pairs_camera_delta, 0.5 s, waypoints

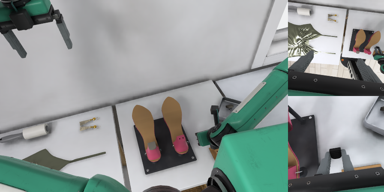R 245 156 847, -3 15 99, 97 -24 6, 27. L -252 -124 539, 12 66 75, 98 -20 2, 110. Camera 1612, -12 -65 -75

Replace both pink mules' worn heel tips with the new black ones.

R: position x=-14 y=-28 z=-41 rotation rx=-5.8 ry=+1.3 rz=-0.2 grip=-9 | L: position x=+0 y=+0 z=+0 rotation rx=+0.1 ry=-0.1 rz=+0.0
